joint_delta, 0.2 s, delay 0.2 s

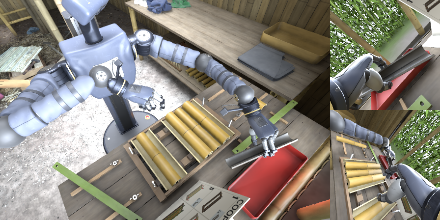R joints 104 30 -82 124 69 -62 55, 432 59 1027, 17 19 -97, 63 73 26, 59, tips 15 10 124, 24 84 125, 6 84 125, -10 40 66, -21 39 60. L joints 67 43 -52 67 59 -40 2, 775 331 910, 43 -2 -90, -87 25 -42, 44, tips 15 -16 124, 23 -75 125, 7 -75 125, -10 -42 56, -22 -42 51. Torso joints 575. Base. Camera 840 -104 1552, -55 29 -79, 54 84 -7

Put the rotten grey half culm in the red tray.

R500500500501500500501501t500500500i500500500m500501500r500500499l501500500 L517342526264241594722485t501482497i499509498m499508497r500500500l501501500 B500500500
